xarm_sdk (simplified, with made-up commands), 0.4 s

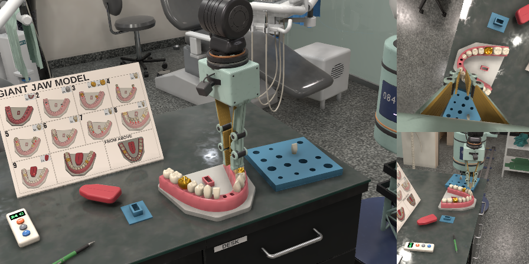R 791 141 137, -2 -1 -100, 16 -99 1, 16. Base. Camera 1235 996 689, -35 -83 -45, -91 42 -6
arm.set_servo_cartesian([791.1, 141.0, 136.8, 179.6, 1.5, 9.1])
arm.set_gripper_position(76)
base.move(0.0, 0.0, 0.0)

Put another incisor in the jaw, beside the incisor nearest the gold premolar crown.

arm.set_servo_cartesian([812.7, 158.5, 98.2, 180.2, 0.1, 11.0])
arm.set_gripper_position(0)
base.move(0.1, 0.0, 0.0)
